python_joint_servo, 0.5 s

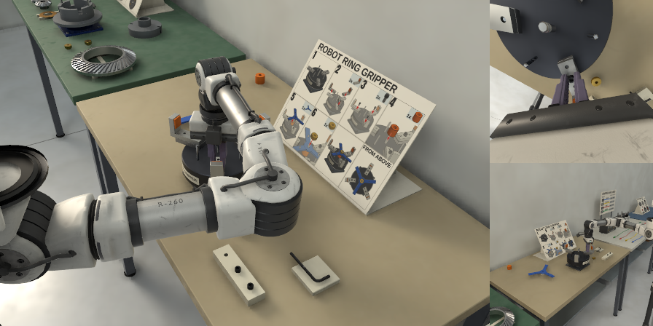R joints 23 89 -85 105 90 -95 -151, 674 238 126, 1 0 -100, 79 -61 1, 12. Torso joints 687. Base. Camera 276 -556 796, 41 68 -61, 86 -51 1
arm.servo_j([0.410, 1.558, -1.480, 1.832, 1.576, -1.662, -2.638])
arm.gripper.move(0.012)
torso.move(0.687)
base.move(0.000, 0.000, 0.000)

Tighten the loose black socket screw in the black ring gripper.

arm.servo_j([0.412, 1.532, -1.456, 1.834, 1.559, -1.686, -1.424])
arm.gripper.move(0.000)
